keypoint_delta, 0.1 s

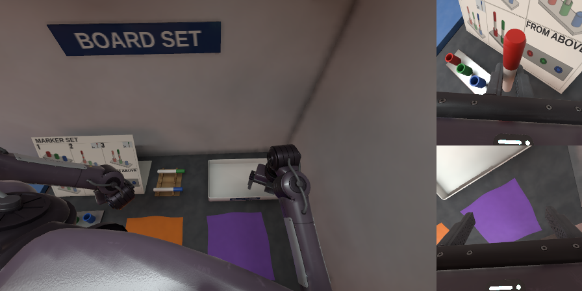R 171 608 274, 0 100 0, 93 0 -37, 110. L -437 687 321, -63 65 42, 74 35 58, 17. Base. Camera 1650, 0 79 62, 100 0 0

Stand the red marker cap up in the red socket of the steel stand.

R500500500 L448510472476481495504498506 B500500500
